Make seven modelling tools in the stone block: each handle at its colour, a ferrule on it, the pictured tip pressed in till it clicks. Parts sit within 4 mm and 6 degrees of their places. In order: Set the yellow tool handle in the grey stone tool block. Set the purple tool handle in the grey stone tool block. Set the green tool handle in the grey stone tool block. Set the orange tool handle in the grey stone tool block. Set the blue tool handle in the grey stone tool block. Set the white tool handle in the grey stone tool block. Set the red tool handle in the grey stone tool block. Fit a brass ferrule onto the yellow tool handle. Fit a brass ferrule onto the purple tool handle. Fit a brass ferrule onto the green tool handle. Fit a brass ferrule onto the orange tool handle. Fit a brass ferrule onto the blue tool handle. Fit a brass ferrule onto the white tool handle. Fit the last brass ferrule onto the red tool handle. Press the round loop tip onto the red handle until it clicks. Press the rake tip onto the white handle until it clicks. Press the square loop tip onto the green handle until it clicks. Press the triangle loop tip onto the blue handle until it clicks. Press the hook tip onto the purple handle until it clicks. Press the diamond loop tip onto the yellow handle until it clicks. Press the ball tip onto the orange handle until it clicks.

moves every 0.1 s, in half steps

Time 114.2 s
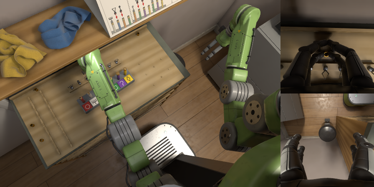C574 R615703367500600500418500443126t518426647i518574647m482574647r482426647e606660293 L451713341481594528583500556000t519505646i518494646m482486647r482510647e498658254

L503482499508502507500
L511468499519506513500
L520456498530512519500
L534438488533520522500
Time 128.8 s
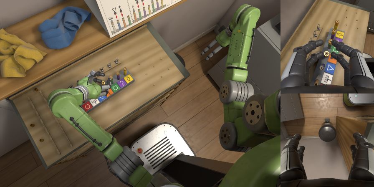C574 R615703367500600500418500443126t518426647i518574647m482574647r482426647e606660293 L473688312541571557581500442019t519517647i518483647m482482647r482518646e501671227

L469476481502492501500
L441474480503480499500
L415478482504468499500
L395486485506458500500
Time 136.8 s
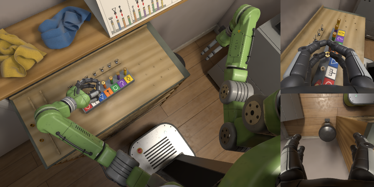C574 R615703367500600500418500443126t518426647i518574647m482574647r482426647e606660293 L465689307548558566581500442000t519504646i518493646m482489646r482513646e497673224

hold
Lt500494496i500510495m500511495r500488495
Lt500502499i500502498m500504498r500494498
Lt500510500i500493500m500496500r500501499
Lt500512501i500490501m500494501r500504500
Lm500494500r500505500
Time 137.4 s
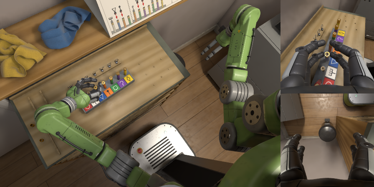C574 R615703367500600500418500443126t518426647i518574647m482574647r482426647e606660293 L465689307548558566581500442012t519515646i518486646m482485646r482515646e497673224

Lm500496501
Lm500498500r500501500
hold
L496494492i500499500
L491484484
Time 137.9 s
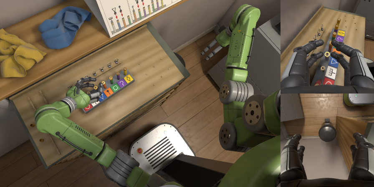C574 R615703367500600500418500443126t518426647i518574647m482574647r482426647e606660293 L465688306548558566581500441018t519517647i518483646m482482646r482518646e497673224

L474478470
L454474457500498500500m500501500
L433480441499494502500e468482489
L419490428499492502500e463486485
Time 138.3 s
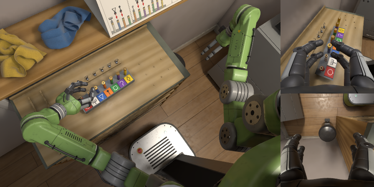C574 R615703367500600500418500443126t518426647i518574647m482574647r482426647e606660293 L455684298546558567582501443018t519517647i518482646m482483646r482518646e493669223

L415504420499492502500
L414514418499492502500
L414522418499492502500
L417528416499492502500
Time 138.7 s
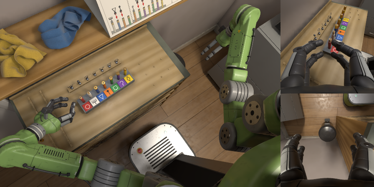C574 R615703367500600500418500443126t518426647i518574647m482574647r482426647e606660293 L437686281542558570585501448018t519517647i518482646m482483646r482518646e484666218

L419530417499490502500
L419534417499490502500
L420536418499492502500
L421538416499492502500
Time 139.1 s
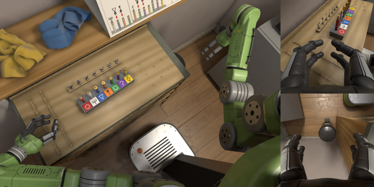C574 R615703366500600500418500443126t518426647i518574647m482574647r482426647e606660293 L419693264537558573588502453018t519517647i518482646m482483646r482518646e472663212

L425542422497494501500
L434546429498496499500
L449542445499496497500
L469536466
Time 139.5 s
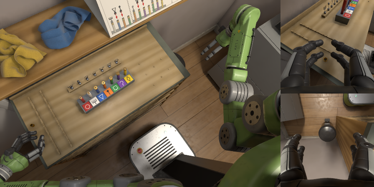C574 R615703366500600500418500443126t518426647i518574647m482574647r482426647e606660293 L405702249536557574590500456018t519517647i518482646m482483646r482518646e459660206

L486524485
L497510497
hold
hold
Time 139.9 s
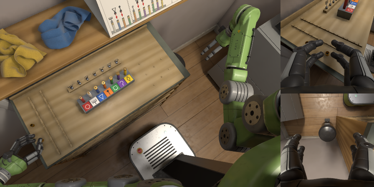C574 R615703366500600500418500443126t518426647i518574647m482574647r482426647e606660293 L403706247536557574590500456018t519517647i518482646m482483646r482518646e457661205

hold
hold
Re499498502 Le500512500
L502498501
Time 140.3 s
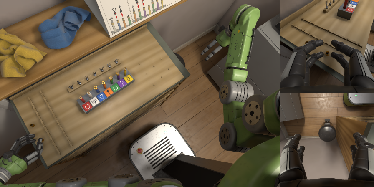C574 R615703366500600500418500443126t518426647i518574647m482574647r482426647e606660293 L403706247536558574590500457018t519517647i518482646m482483646r482518646e457662205

L504498501
hold
hold
hold
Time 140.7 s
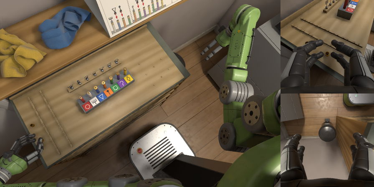C574 R615703366500600500418500443126t518426647i518574647m482574647r482426647e606660293 L403706248536558574590500457018t519517647i518482646m482483646r482518646e457662205

L505510504e499496502
L506520508
L508526509
L508524509
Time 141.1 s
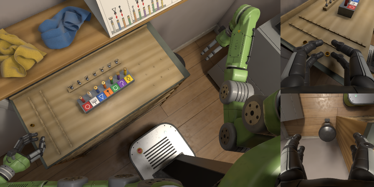C574 R615703366500600500418500443126t518426647i518574647m482574647r482426647e606660293 L404710249536557574590500456018t519517647i518482646m482483646r482518646e458663206

L507514504
hold
hold
L503498499
Lt500497500i500502500m500502500r500498500
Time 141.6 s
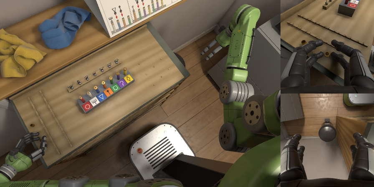C574 R615703366500600500418500443126t518426647i518574647m482574647r482426647e606660293 L404712250536558574590500457018t519517647i518482646m482483646r482518646e458664206

Lt500495500i500505500m500504500r500496500
Lm500504500
Lt500495500i500505500m500505500r500496500
Lt500495500i500505500m500505500r500496500
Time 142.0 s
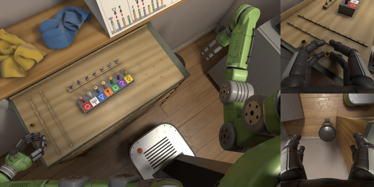C574 R615703366500600500418500443126t518426647i518574647m482574647r482426647e606660293 L404712250536558574590500457007t519511647i518488647m482487647r482514647e458664206

Lt500495500i500505500m500499500r500501500
Lt500495500i500505500m500499500r500501500
Lt500496500i500505500
Lt500499499i500501499m500503499r500498499
